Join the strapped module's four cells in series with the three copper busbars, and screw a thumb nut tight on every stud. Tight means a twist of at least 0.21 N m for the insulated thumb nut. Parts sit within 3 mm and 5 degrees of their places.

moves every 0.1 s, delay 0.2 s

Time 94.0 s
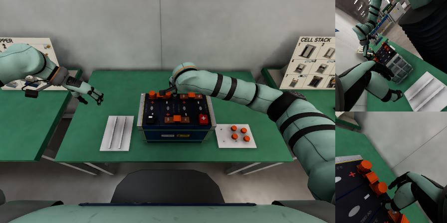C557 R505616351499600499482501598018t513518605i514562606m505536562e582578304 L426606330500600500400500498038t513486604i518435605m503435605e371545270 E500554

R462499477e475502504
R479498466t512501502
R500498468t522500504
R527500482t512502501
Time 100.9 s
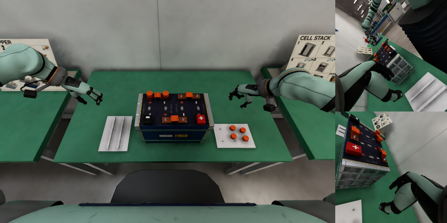C557 R573616335500600500436500577026t512513604i513566606m505536562e629556260 L424605330500600500400500498038t513486604i518435605m503435605e369545270 E500554

R521547492
R513548495
R508547497
R504541498
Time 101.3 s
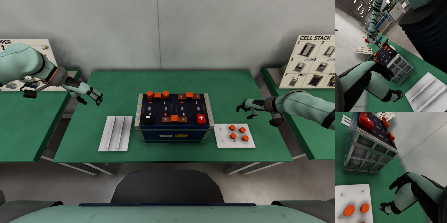C557 R586636331499600499436500577026t512513604i513566606m505536562e629563254 L424605330500600500400500498038t513486604i518435605m503435605e368545270 E500554

R501532498
R500517499
R500504499
hold
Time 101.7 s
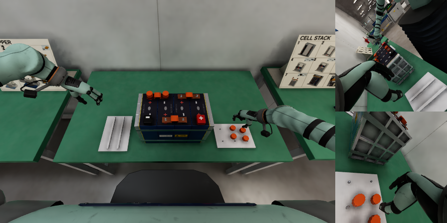C557 R588653331499600499436500577026t512513604i513566606m505536562e625576254 L424605330500600500400500498038t513486604i518435605m503435605e368545270 E500554

hold
hold
hold
R499499500
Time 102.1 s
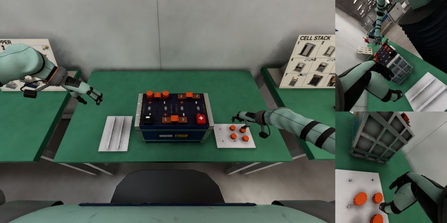C557 R588656331500600499436500577026t512513604i513566606m505536562e625577255 L424605330500600500400500498038t513486604i518435605m503435605e369545270 E500554

hold
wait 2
R499511500
R498524501
R499525501
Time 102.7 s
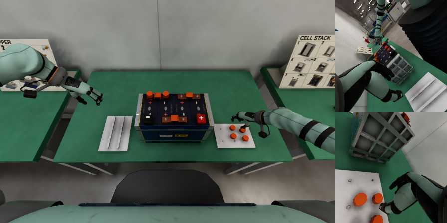C557 R588656331500600499436500577026t512513604i513566606m505536562e625577255 L424605330500600500400500498038t513486604i518435605m503435605e369545270 E500554

R500520501
R500511500
hold
hold
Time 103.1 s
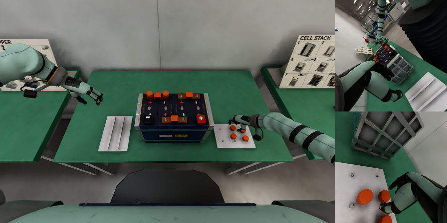C557 R588666332499600499436500577026t512513604i513566606m505536562e621584256 L424605330500600500400500498038t513486604i518435605m503435605e369545270 E500554

hold
R499500499t501505501i500495500
R499501499
Rt501505500i500495500
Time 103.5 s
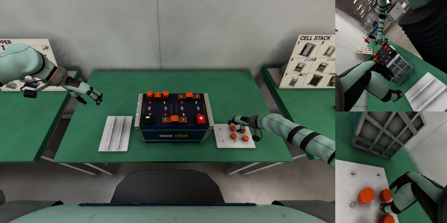C557 R588667332500600499436500577026t512513604i513566606m505536562e620585256 L424605330500600500400500498038t513486604i518435605m503435605e369545270 E500554

R500500499t500505500i499494500
R499500499t500505500i499494500
R499500500t500505500i500494500
Rt500501499i500497499
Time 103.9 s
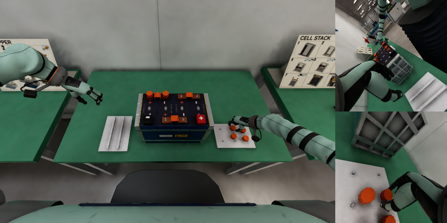C557 R587668332500600499436500577017t513518605i513560606m505536562e620586256 L424605330500600500400500498038t513486604i518435605m503435605e369545270 E500554

R500499499t500507498i501492498
Rt501513496i502487496m500500498
Rt502518495i503484495m500500497
R500496499
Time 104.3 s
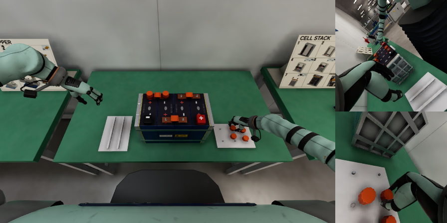C557 R587668332500600499436500577014t513520604i513556605m505536562e620586256 L424605330500600500400500498038t513486604i518435605m503435605e369545270 E500554

R500484500t501516496i502484495m500500497
R500469501
R499457500m500500497
R499450499
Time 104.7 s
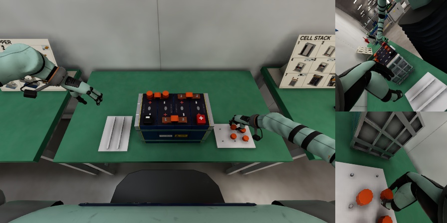C557 R587666332500600499436500577012t513521604i514556605m505536559e621584256 L424605330500600500400500498038t513486604i518435605m503435605e369545270 E500554

R498448499
R496448500t502516496m500500498
R493449500500499500500
R489449501500498500500
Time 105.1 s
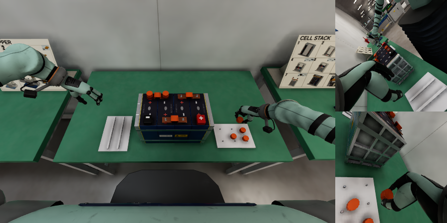C557 R587643332500600500436500577012t513521604i513556605m505536556e627570255 L424605330500600500400500498038t513486604i518435605m503435605e369545270 E500554

R482451503499498501500m500501498
R476455505499498501500
R469460507
R463465508500498500500
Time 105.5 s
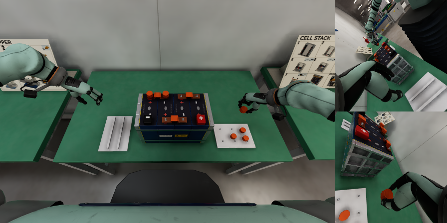C557 R582624333500600500435500576012t513521604i513556605m505537554e630558256 L424605330500600500400500498038t513486604i518435605m503435605e369545270 E500554

R457473510
R453481511500499501500
R451488511500498501500
R452492511
